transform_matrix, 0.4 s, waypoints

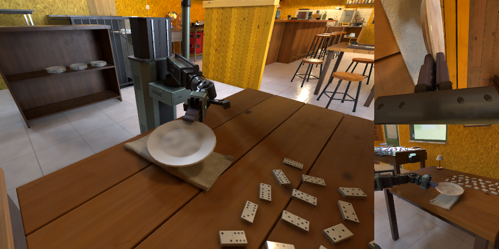R 538 -376 70, 37 -90 -22, 8 -20 98, 5. Camera 906 -750 359, -62 61 -50, 70 71 1
matrix: 0.925 0.081 0.372 0.538 0.381 -0.203 -0.902 -0.376 0.002 0.976 -0.219 0.070; gripper: 0.005

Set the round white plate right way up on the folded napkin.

matrix: 0.921 0.081 0.382 0.534 0.390 -0.192 -0.901 -0.384 0.000 0.978 -0.208 0.072; gripper: 0.000
